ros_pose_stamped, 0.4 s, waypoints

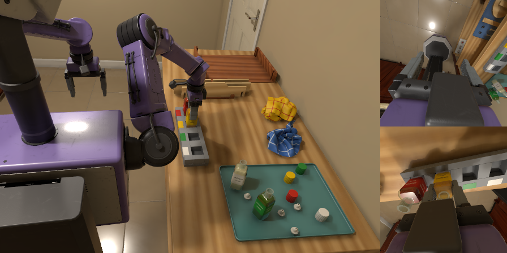R 460 -427 103, 0 0 -100, -100 3 0, 44. L 421 -41 249, 0 0 -100, 0 -100 0, 94. Base. Camera -415 -202 801, 74 -19 -65, -18 -98 8
right_pose: {position: {x: 0.4596, y: -0.4268, z: 0.1030}, orientation: {x: -0.696, y: 0.718, z: 0.000, w: 0.001}}
right_gripper: {position: 0.0437}
left_pose: {position: {x: 0.4214, y: -0.0409, z: 0.2493}, orientation: {x: 1.000, y: 0.000, z: 0.000, w: 0.000}}
left_gripper: {position: 0.0940}
base: {forward: 0.0000, left: 0.0000, turn_left: 0.000}

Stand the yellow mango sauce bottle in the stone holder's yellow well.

right_pose: {position: {x: 0.4597, y: -0.4268, z: 0.1028}, orientation: {x: -0.696, y: 0.718, z: 0.000, w: 0.001}}
right_gripper: {position: 0.0657}
left_pose: {position: {x: 0.4221, y: -0.0415, z: 0.2488}, orientation: {x: 1.000, y: 0.000, z: 0.001, w: 0.000}}
